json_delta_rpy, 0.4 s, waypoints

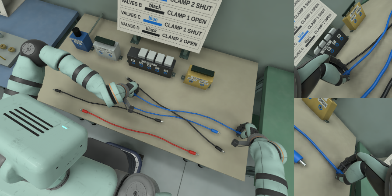R 459 -579 12, 0 -1 -100, 99 -15 0, 8, tips 13 28 104, 20 49 105, 5 49 105. L 468 -65 38, 0 0 -100, -98 20 0, 8, tips 12 -30 104, 20 -51 105, 5 -51 105. Base. Camera 228 -218 687, 35 12 -93, 33 -94 0

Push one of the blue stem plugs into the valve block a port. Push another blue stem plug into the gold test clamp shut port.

{"right": {"position": {"x": 2.5, "y": 6.3, "z": 14.9}, "rotation": {"roll": -0.1, "pitch": -0.2, "yaw": 0.5}, "grip": 0.00, "thumb": {"thumb_x": 2.0, "thumb_y": 23.7, "thumb_z": -9.9}, "index": {"index_x": -2.0, "index_y": -12.0, "index_z": -5.0}, "middle": {"middle_x": -0.6, "middle_y": -12.0, "middle_z": -6.0}}, "left": {"position": {"x": 2.0, "y": 0.5, "z": 8.6}, "rotation": {"roll": 0.0, "pitch": 0.1, "yaw": -0.5}, "grip": 0.00, "thumb": {"thumb_x": 2.4, "thumb_y": -23.1, "thumb_z": -10.0}, "index": {"index_x": -2.1, "index_y": 11.9, "index_z": -4.7}, "middle": {"middle_x": -0.6, "middle_y": 12.0, "middle_z": -5.9}}, "base": {"forward": 0.2, "left": 0.0, "turn_left": 0.0}}
